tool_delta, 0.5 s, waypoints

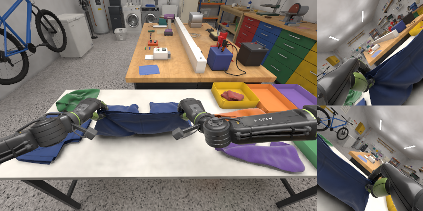R 97 410 403, -13 85 51, -21 -52 83, 0, tips 16 41 123, 21 55 125, 4 54 124, -13 50 122, -27 52 109. L -232 409 402, 12 86 50, -22 51 -83, 0, tips 16 -42 123, 22 -56 125, 4 -54 125, -13 -50 122, -28 -52 109. Base. Head 0 42. Camera 616, 0 67 74, 100 0 0

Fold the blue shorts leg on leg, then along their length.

R514428518508502497500t500512496i500493498m500498499r500500500 L513573520493503503500t500491497i499507497m500503499l500500500 E500501
